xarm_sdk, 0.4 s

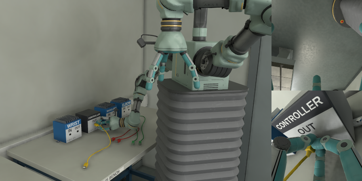R 476 -457 49, 92 -38 -12, -25 -31 -91, 0, tips 0 -9 144, -2 0 138, -4 11 143. L 297 415 484, 0 0 -100, 0 -100 0, 142, tips 0 82 147, 71 -41 147, -71 -41 147. Base. Camera 537 1131 627, -19 -96 -22, -98 19 1
right.set_servo_cartesian([476.2, -457.0, 49.1, -97.5, -22.6, -109.8])
right.set_gripper_position(0)
right.move_thumb(0.0, -9.4, 143.7)
right.move_index(-2.4, -0.3, 138.0)
right.move_middle(-4.4, 10.7, 143.0)
left.set_servo_cartesian([296.5, 414.7, 484.2, 179.8, 0.0, 0.0])
left.set_gripper_position(850)
left.move_thumb(0.0, 82.0, 146.6)
left.move_index(71.1, -41.0, 146.5)
left.move_middle(-71.1, -41.0, 146.5)
base.move(0.0, 0.0, 0.0)

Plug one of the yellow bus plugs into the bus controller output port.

right.set_servo_cartesian([483.2, -459.8, 48.5, -97.6, -22.4, -109.8])
right.move_thumb(0.0, -15.5, 146.8)
right.move_index(10.6, 5.7, 147.0)
right.move_middle(-9.2, 4.7, 147.2)
left.set_servo_cartesian([298.8, 412.5, 484.3, 179.9, 0.0, 0.0])
base.move(0.4, -0.3, 0.0)
